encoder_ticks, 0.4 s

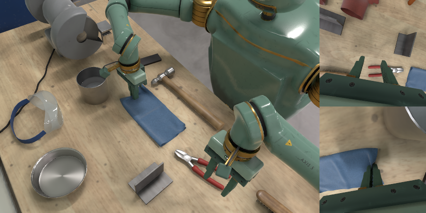R joints 100 56 -83 122 -123 109 32, 445 -214 13, 1 9 -100, -1 -100 -9, 4. L joints 102 48 -63 115 138 -137 -62, 504 219 131, 26 -1 -96, 4 -100 2, 45. Torso joints 225. Camera 779 352 747, -39 -50 -78, -78 62 0
3189,2684,1104,3441,652,3290,2413,4,3205,2593,1332,3360,3614,491,1348,45,225

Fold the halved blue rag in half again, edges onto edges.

3185,2677,1103,3438,650,3288,2419,6,3205,2592,1332,3359,3614,491,1347,45,225
